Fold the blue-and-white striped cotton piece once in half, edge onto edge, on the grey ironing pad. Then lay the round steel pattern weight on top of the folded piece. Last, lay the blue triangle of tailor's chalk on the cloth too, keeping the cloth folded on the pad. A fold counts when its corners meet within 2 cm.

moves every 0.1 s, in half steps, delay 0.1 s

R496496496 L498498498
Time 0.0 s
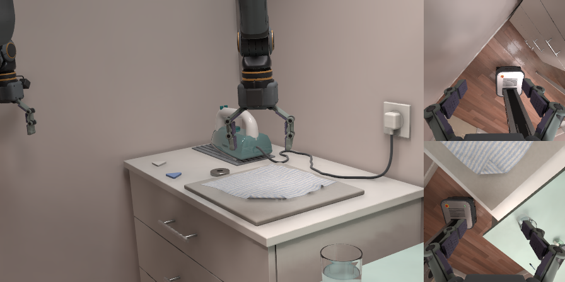C514 R524579535500600500597500475106e510469475 L360579619500600500597500475106e340539542

R500494496
R510492499502506498500
R528486503505516494500
R548480505509528491500
R568476505511538487500
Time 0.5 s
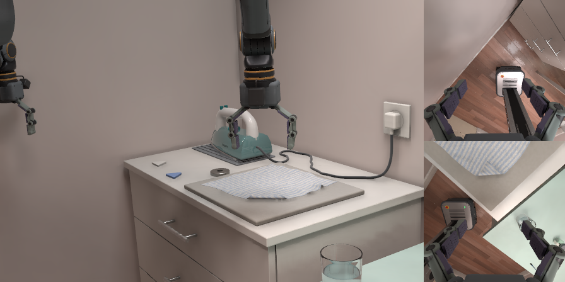C514 R527578536502600501595499469106e510471472 L360579619500600500597500475106e340539542

R580478504513550487500e492562457
R586482501513560487500e487574465
R580492500513570489500
R568504503513578491500
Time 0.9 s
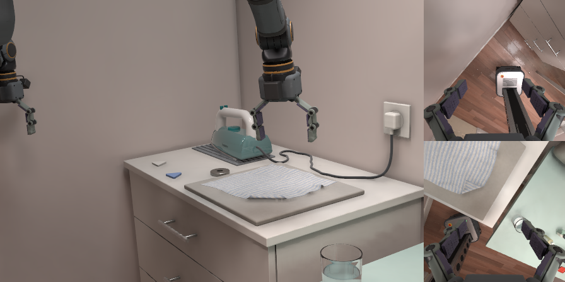C514 R542575537510599507581496441106e508484465 L361579619500600500597500475106e340539542

R549518511512582497500
R524532523510582503500
R496542540507580509500
R470544557503576512500
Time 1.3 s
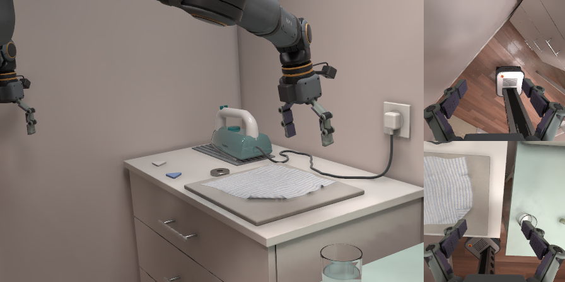C514 R551579540513599508542502409106e502506468 L361579619500600500597500475106e340539542

R448540573501568514500
R433532582499558514500
R427522585497548514500
R430510579495538512500
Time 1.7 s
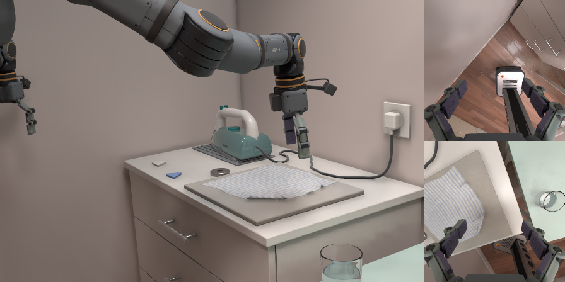C514 R542586553506600504502504400106e493521485 L361579619500600500597500475106e340539542

R439502566495528510500
R453496548495518506500
R469496525498510504500
R485496511
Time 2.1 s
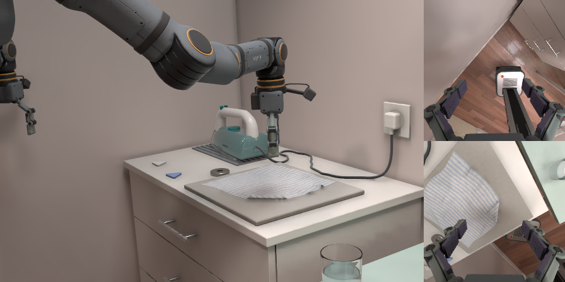C514 R533587564501600500486500401106e488525495 L360579619500600500597500475106e340539542

hold
hold
hold
hold
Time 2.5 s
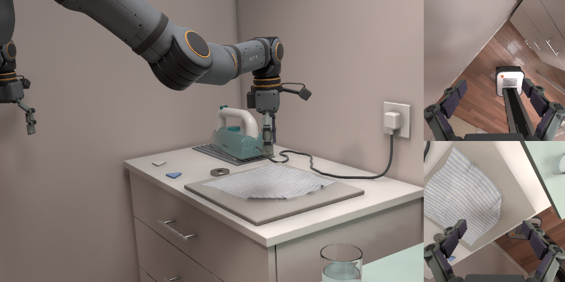C514 R532587565500600500484500401106e487525497 L361579619500600500597500475106e340539542

hold
hold
R494494495
hold
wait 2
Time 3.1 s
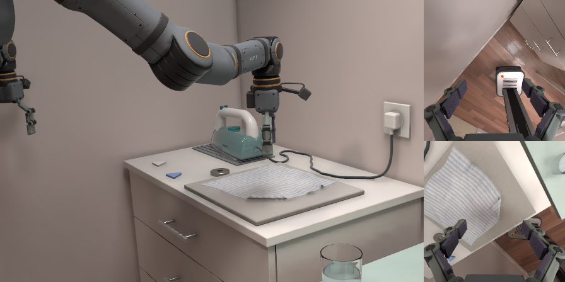C514 R531587565500600500484500401106e487525496 L361579619500600500597500475106e340539542

R498502498500500500460
R498526498500500500460
R496556498500500500460
R496574498502500500460
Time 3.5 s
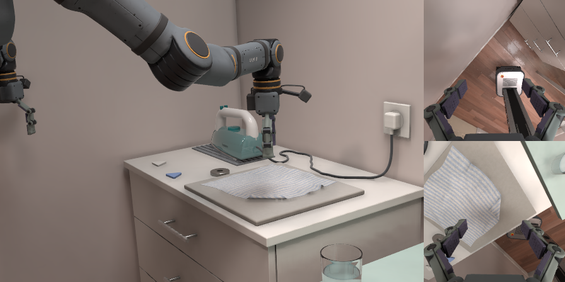C514 R531590565500600500484500401101e487525497 L361579619500600500597500475106e340539542

R496572498502500498460
R498548498502500498460
R498522498500500498460
R498502498500500498467
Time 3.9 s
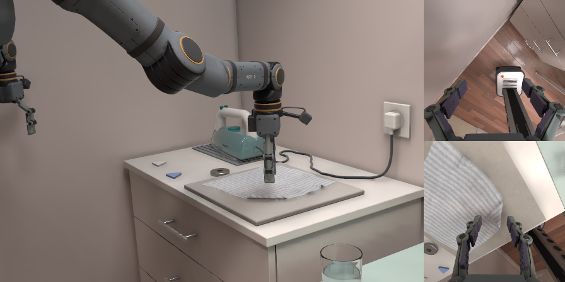C514 R531602565500600500484500401040e484527500 L361579619500600500597500475106e340539542

hold
hold
hold
hold
R492514501
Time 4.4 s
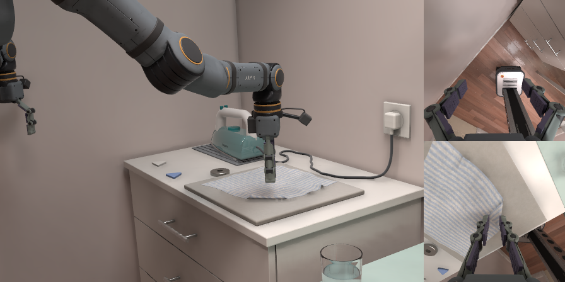C514 R531602565500600500484500401022e483527500 L361579619500600500597500475106e340539542

R486532503
R484546502
R486546503
R492538501
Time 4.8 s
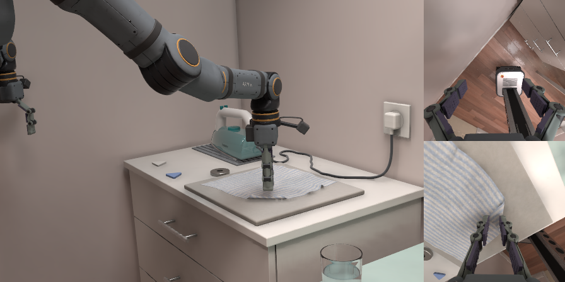C514 R529608565500600500484500401022e482528503 L361579619500600500597500475106e340539542

R494528499
hold
R496506498
hold
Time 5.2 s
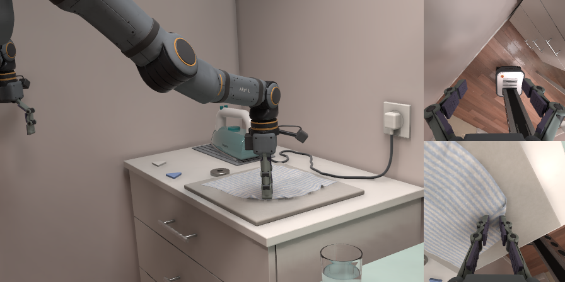C514 R529612566500600500484500401021e480527506 L360579619500600500597500475106e340539542

hold
R496506498500500500490
R496506498500500500490
R496506498500500500490
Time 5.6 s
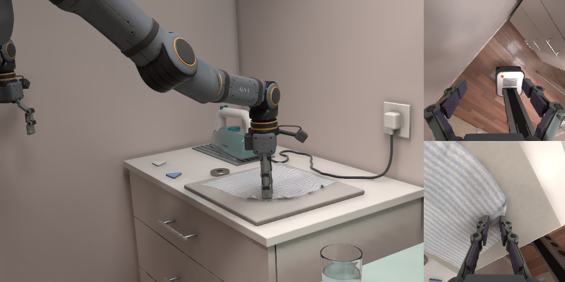C514 R529612566501600500484500401021e480527506 L360579619500600500597500475106e340539542

hold
R498504496500500502493
R498504496500500502494
R498504496500500500494
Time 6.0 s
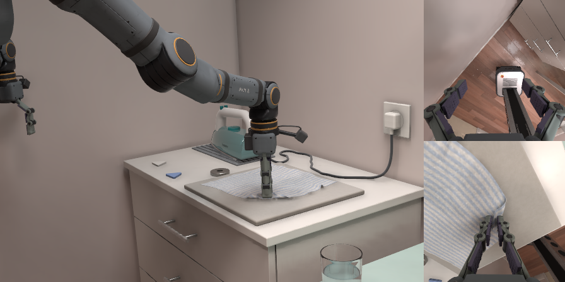C514 R529612566500600500484500401008e480527506 L360579619500600500597500475106e340539542

hold
hold
hold
hold
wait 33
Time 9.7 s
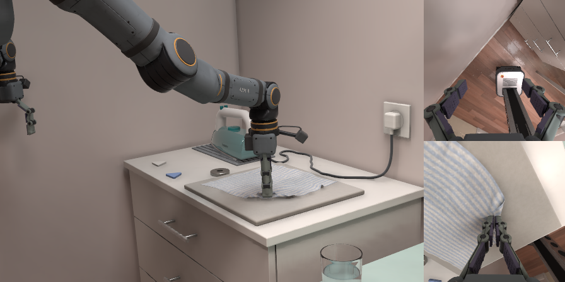C514 R529612566500600500485500401003e480527506 L360579619500600500597500475106e340539542

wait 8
R485496490500498500500
R471488485
R454476477502494500500
R442464474502490500500 L496498498
R429460485502476500500
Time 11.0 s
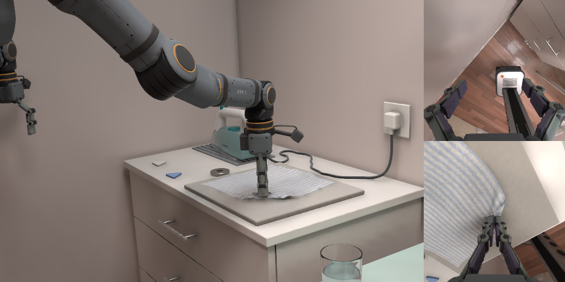C514 R524610564501600501487501401003e479532496 L361579619500600500597500475106e340539542

R423462504502460498500
R427470531502444498500
R433478550502436496500
R439486562502432496500
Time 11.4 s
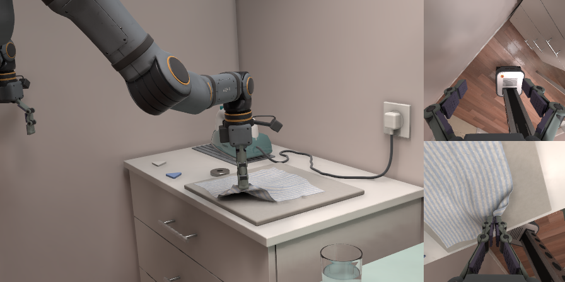C514 R512604565502600502513502401003e475536492 L360579619500600500597500475106e340539542

R445492565504430496500
R449498567504428496500
R453502568504430496500
R457506570505430494500
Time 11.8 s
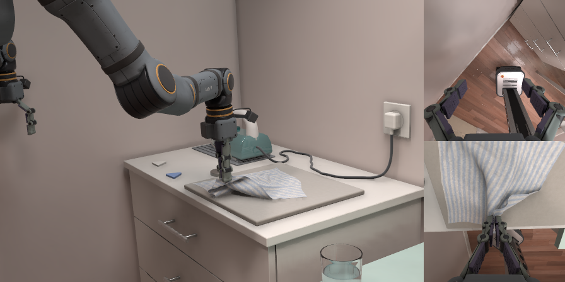C514 R503603576503600505549503413003e470537498 L360579620500600500597500475106e340539542

R463510571505432494500
R463510571504446496500
R461506568504464498500
R460502558502480498500
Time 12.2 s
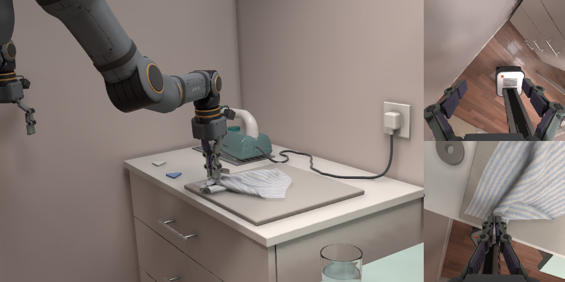C514 R496605589502600508580503440003e464536509 L360579619500600500597500475106e340539542

R465500545502488498500
R479506526
R493514507
R505522492
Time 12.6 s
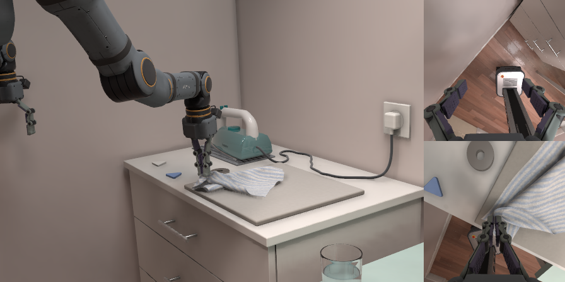C514 R490607598502600509585503448003e460533518 L360579619500600500597500475106e340539542

R514522485
R518518482
R518512484
R511506487
